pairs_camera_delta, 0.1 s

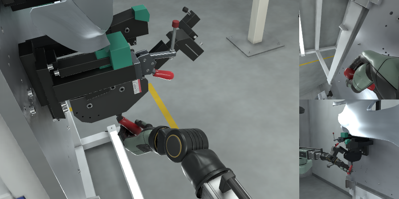R -34 69 851, -21 -53 82, -72 65 24, 5, tips 12 44 121, 21 66 125, 4 61 125, -13 59 122. Camera 1701, -9 -74 -67

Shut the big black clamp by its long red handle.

position x=+17 y=-4 z=-1 rotation rx=+1.3 ry=+2.2 rz=-3.4 grip=-5 thumb thumb_x=+5 thumb_y=+12 thumb_z=-5 index index_x=+0 index_y=-16 index_z=-5 middle middle_x=+0 middle_y=-4 middle_z=-2 ring ring_x=+1 ring_y=-4 ring_z=-1
